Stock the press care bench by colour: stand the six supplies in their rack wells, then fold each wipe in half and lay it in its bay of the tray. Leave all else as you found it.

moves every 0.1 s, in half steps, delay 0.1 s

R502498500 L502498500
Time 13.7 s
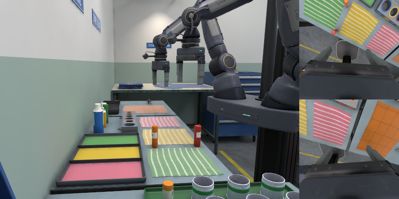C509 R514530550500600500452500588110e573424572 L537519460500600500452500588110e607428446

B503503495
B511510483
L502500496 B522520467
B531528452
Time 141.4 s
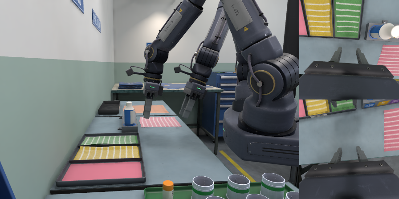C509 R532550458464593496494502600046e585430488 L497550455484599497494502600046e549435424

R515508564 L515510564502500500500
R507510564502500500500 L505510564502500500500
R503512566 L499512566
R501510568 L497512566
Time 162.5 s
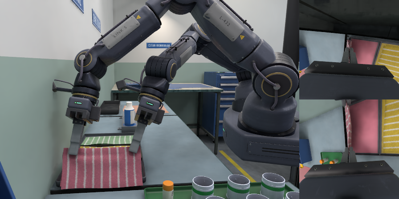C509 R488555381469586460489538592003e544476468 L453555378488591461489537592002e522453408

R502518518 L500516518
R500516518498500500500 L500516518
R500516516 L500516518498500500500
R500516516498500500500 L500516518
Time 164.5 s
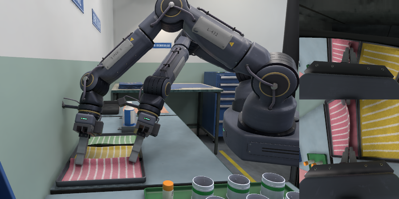C509 R487568397469585457489542590003e539477479 L451569393489590457490542590002e516463420

R502498500
L502498502
R502498504 L502498504
R502498508498500502514 L502498506500498502514
hold
R502498502500500500500 L504498502500500500500
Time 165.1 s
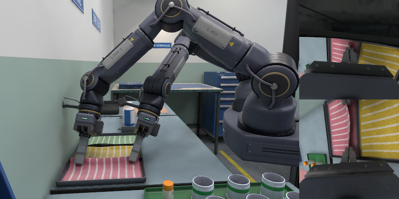C509 R486568397469584456489543590003e539477480 L451569394488590457489542590002e516463421

hold
hold
L502498500
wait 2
R502494504 L502496502
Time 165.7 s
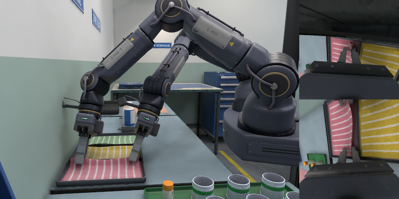C509 R486568397469585456489542590017e539477480 L451569394488590457490542590016e516463420

R502492506 L502492504
R502490508 L502488508
R502488508 L502486508
R502484510 L502482510
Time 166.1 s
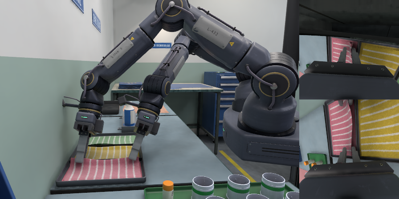C509 R486567398469585456489542590017e539476481 L451568394488590457490542590016e517463421

R502482514e498494518 L502480514
R504478514502500500500e500490518 L504476516502500500500
R506474514504500500500e506484510 L504472514504500500500
R512468508508500502500e512476498 L508466510508500502500
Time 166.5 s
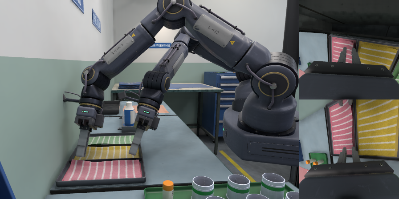C509 R486564401469585457489542590017e539474484 L451564397488590458490541591016e518460421

R516464506514500502500 L514462508514500502500
R520460504518500502500 L516460504516500502500
R520462504518500502500 L518462502518500500500
R520466502516500502500 L518466502516500500500
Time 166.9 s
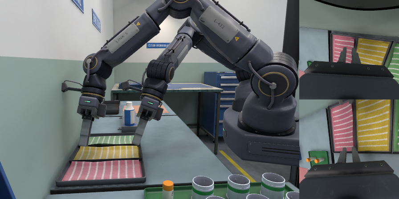C509 R489557402468588465489533594017e543467482 L453557398487593466489533594016e523453416

R516470504514502500500 L518472502514500502500
R512478504512502500500 L514480504512500502500
R508482502508500502500 L510484502508500500500
R506490500
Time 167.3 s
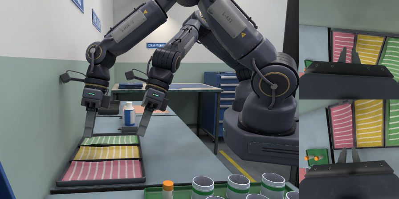C509 R492551402467591474489523597017e547463478 L456551399486596476489522597016e527447409

hold
hold
hold
R508494508502500500500 L504492502502500502500
R516490516504500500507 L506488502502500502508
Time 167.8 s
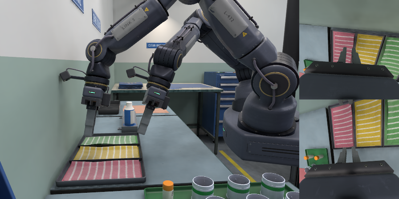C509 R493550402466591476489522597017e548462477 L457550399486597478489521597016e528447408

R524486524504500500500 L510482502504502500500
R530482532504500500515 L514476502504502500515
R536476540506500500500 L516470500506500500500
R542472548508500500515 L516468502506500500519
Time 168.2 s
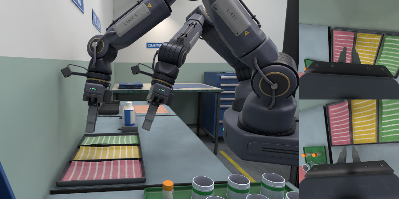C509 R497547407466592478489519598023e551457480 L458547399486597480490518598020e530444406

R545472550510500500500 L516468500508500500500
R545474552510500498508e526466534 L516468502508500502508
R543474552508500498500e526470538 L518468502506500502500
R539472556508500500507e530468540 L520468506506500500507
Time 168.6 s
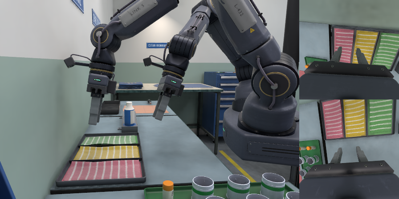C509 R505542417466593484489513599046e557448487 L461540399485598486490513599047e536440402

R535474558508500500500 L522468506506500500500
R531476562506500498507 L522470508506500500507
R525478564506500496500 L526474510506500500500
R519480566506500496506 L528476512504500500506
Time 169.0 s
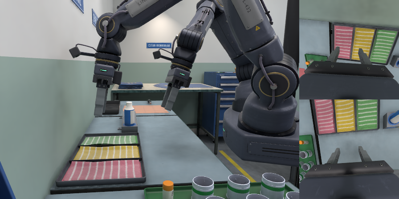C509 R513536430467594489489508599060e564441496 L465534400485598490490508599061e541437398

R513484568 L532480512504500500500
R509486570504500498505 L532482512502500500505
R505488568504500496500 L532484512502500502500
R501490568502500496506 L532486514502500502506
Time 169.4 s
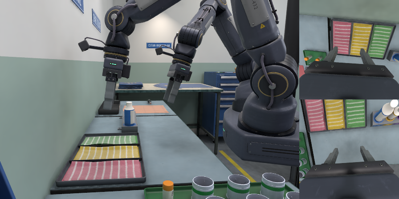C509 R515533444469595492489505599071e570437506 L471530403485599493490505599072e548433396

R499490570502500496500 L532486514502500500500
R497490570502500496505 L534488516502500500505
R497492570 L534488516
R499492570502500498506 L532486514502500500505
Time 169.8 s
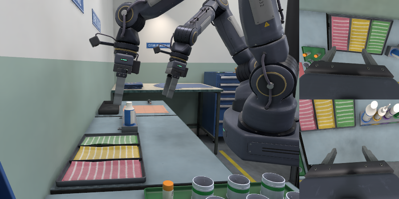C509 R515531459472596493489504599082e575436516 L478527406484599495490504599083e554431393

R499490572502502496500 L534486514
R501490572502500496505 L536486516502500500506
R499490572502500496500 L534488516
R499488572502500496506 L532488516502500502505
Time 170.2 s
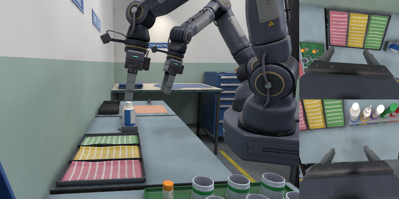C509 R514529474474596494489503599093e581435524 L485525409483599496490503599094e560429390

R495488570504500496500e522502532 L530488514
R497488568504500496505 L530486514502500500505
R495490568 L532486514
R497490566502500498500 L532486514502500500500
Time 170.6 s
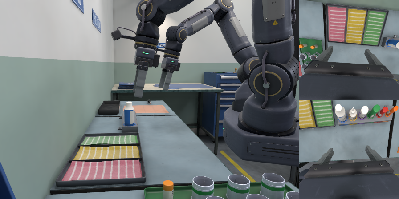C509 R513527489477597496489501599104e586435530 L491522412483598497490501599104e565428387

R497490560 L528488514
R497490550502502498506 L522492510502500500506
R498494538 L518494508
R500496526500500498500 L514494506
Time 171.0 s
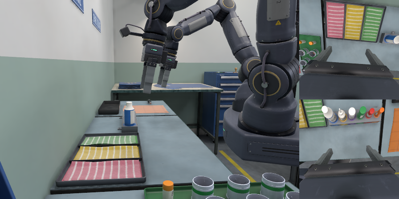C509 R512525502478598497489500599110e590435534 L496520415483598498490500599110e569428384

R502498512
R502498504 L504498500
hold
hold
hold
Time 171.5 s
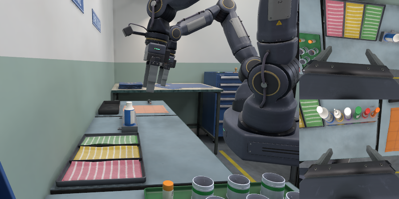C509 R512525506479598497489501599110e590435535 L498520416483598498490500599110e570428383

hold
R500500498
L502500498
hold
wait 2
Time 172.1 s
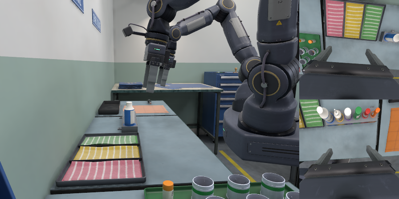C509 R511525505479598497489501599110e590436535 L498520416483598498490500599110e570428383

hold
hold
hold
hold
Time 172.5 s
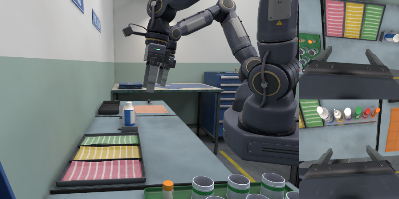C509 R511525505479598497489501599110e590436535 L498520416483598498490500599110e570428383

hold
hold
hold
hold
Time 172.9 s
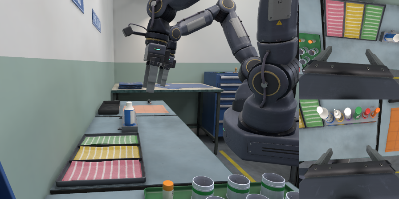C509 R511525505479598497489501599110e590436535 L498520416483598498490500599110e570428383

done
